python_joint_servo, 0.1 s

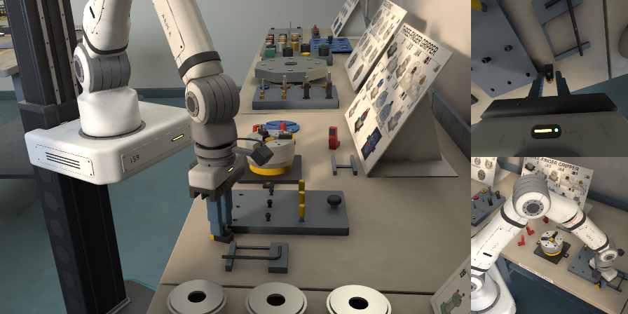R joints 22 35 110 0 35 -30, 528 -188 33, 0 0 -100, 14 -99 0, 24. Torso joints 524. Base. Camera 981 -771 468, -53 75 -39, 83 56 -5
arm.servo_j([0.381, 0.616, 1.917, -0.001, 0.607, -0.522])
arm.gripper.move(0.024)
torso.move(0.524)
base.move(0.000, 0.000, 0.000)

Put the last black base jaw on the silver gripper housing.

arm.servo_j([0.382, 0.624, 1.918, 0.000, 0.598, -0.522])
